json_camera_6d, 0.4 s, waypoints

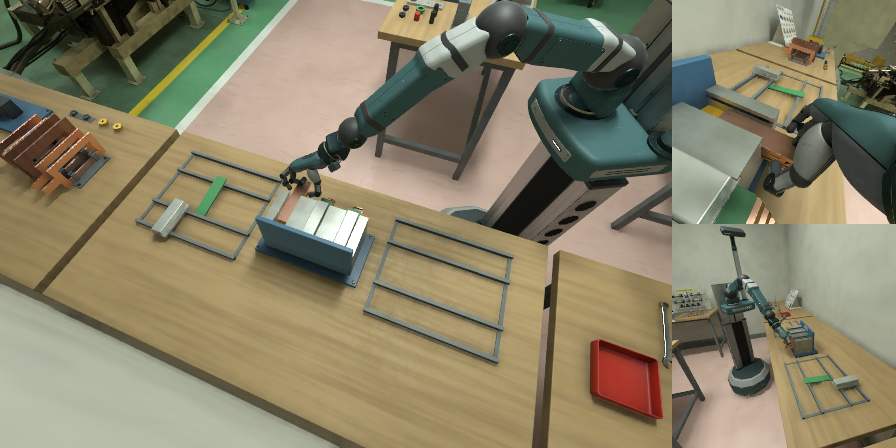R -103 -87 928, -17 81 56, -93 -32 19, 33, tips 16 13 109, 15 80 110, 6 43 74. Base. Camera 842, -1 -50 -87
{"arm": {"position": [-0.103, -0.087, 0.928], "rotation": [-0.332, 0.487, -0.808, -0.928, -0.323, 0.186], "gripper": 0.033, "thumb": [0.016, 0.013, 0.109], "index": [0.015, 0.080, 0.110], "middle": [0.006, 0.043, 0.074]}, "base": [0.000, 0.000, 0.000]}

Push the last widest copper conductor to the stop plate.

{"arm": {"position": [-0.102, -0.141, 0.959], "rotation": [-0.399, 0.459, -0.794, -0.894, -0.387, 0.226], "gripper": 0.034, "thumb": [0.015, 0.013, 0.110], "index": [0.015, 0.081, 0.110], "middle": [0.006, 0.044, 0.074]}, "base": [0.000, 0.000, 0.000]}
